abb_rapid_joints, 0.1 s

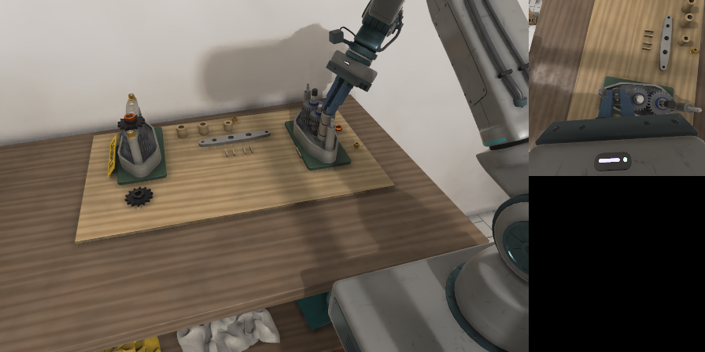R joints -12 46 -29 89 51 74 40, 602 41 150, -11 50 -86, 97 22 1, 11. Torso joints 555. Base. Camera -132 403 613, 74 -20 -64, -27 -96 -1
MoveAbsJ [-12.0,45.7,-28.9,88.7,50.6,74.0,39.9], vmax, fine, tool0;
g_MoveTo 11.3;
Set_torso [555.2];
Set_base [0.0,0.0,0.0];

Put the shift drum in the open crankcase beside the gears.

MoveAbsJ [-12.7,46.1,-28.7,89.3,50.6,72.7,40.1], vmax, fine, tool0;
g_MoveTo 0.0;
Set_torso [554.0];
